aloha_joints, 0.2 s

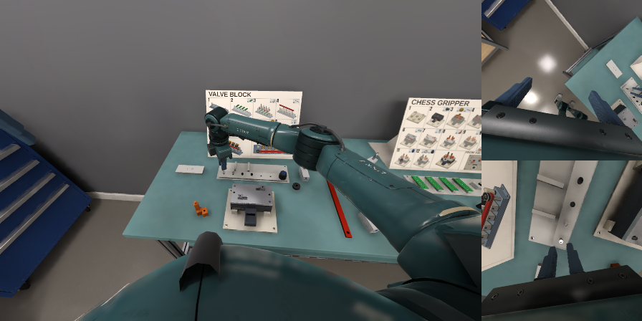R joints 74 3 -82 51 -106 86 -58, 564 -20 921, -1 0 -100, -96 -27 1, 20. L joints -2 119 17 111 -69 81 -133, 403 401 1209, 24 8 -97, 34 -94 0, 110. Torso joints 464. Base. Head -10 45. Camera 110 -14 1395, 70 -12 -71, -17 -98 0
[-0.044, 2.070, 0.290, 1.931, -1.208, 1.416, -2.330, 1.00, 1.297, 0.059, -1.433, 0.898, -1.855, 1.499, -1.013, 0.18, 0.464, 0.000, 0.000, 0.000, -0.176, 0.785]

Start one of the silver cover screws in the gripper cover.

[-0.044, 2.070, 0.290, 1.930, -1.207, 1.416, -2.330, 1.00, 1.294, 0.055, -1.436, 0.892, -1.860, 1.489, -1.013, 0.18, 0.464, 0.000, 0.000, 0.000, -0.175, 0.785]
